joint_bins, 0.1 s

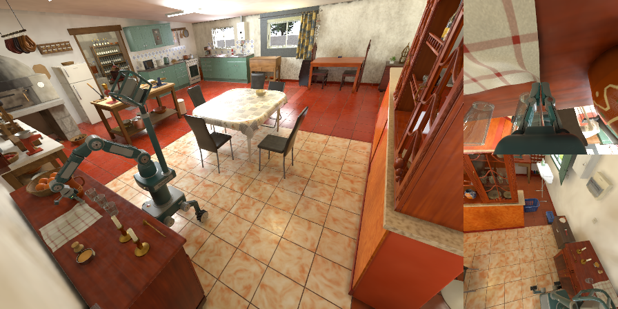R joints 9 37 88 -2 69 0, 526 -85 35, -26 0 -97, -13 -99 4, 1. Base. Camera 614 1484 1000, -64 -53 -56, -58 81 -10

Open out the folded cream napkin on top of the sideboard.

128 129 128 128 127 128 18 128 128 128
